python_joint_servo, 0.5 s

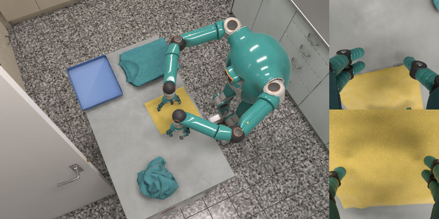R joints 99 34 -71 74 -94 90 60, 549 -35 54, 0 0 -100, -100 -1 0, 117, tips 0 -68 146, 12 67 147, -12 66 147. L joints 97 47 -62 73 -97 100 30, 589 174 112, 2 7 -100, 96 -28 0, 58, tips 0 38 145, 12 -37 146, -12 -37 146. Torso joints 448. Base. Camera 888 680 1794, -16 -37 -92, -91 41 -1
right.servo_j([1.720, 0.586, -1.231, 1.290, -1.635, 1.574, 1.053])
right.gripper.move(0.117)
right.move_thumb(0.000, -0.068, 0.146)
right.move_index(0.012, 0.067, 0.147)
right.move_middle(-0.012, 0.066, 0.147)
left.servo_j([1.688, 0.816, -1.085, 1.273, -1.687, 1.740, 0.517])
left.gripper.move(0.058)
left.move_thumb(0.000, 0.038, 0.145)
left.move_index(0.012, -0.037, 0.146)
left.move_middle(-0.012, -0.037, 0.146)
torso.move(0.448)
base.move(0.000, 0.000, 0.000)

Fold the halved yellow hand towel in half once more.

right.servo_j([1.755, 0.644, -1.208, 1.164, -1.602, 1.616, 0.882])
right.gripper.move(0.095)
right.move_thumb(0.000, -0.056, 0.146)
right.move_index(0.012, 0.053, 0.147)
right.move_middle(-0.012, 0.055, 0.147)
left.servo_j([1.734, 0.678, -1.089, 1.102, -1.691, 1.727, 0.646])
left.gripper.move(0.055)
left.move_thumb(0.000, 0.036, 0.145)
left.move_index(0.012, -0.034, 0.146)
left.move_middle(-0.012, -0.034, 0.146)
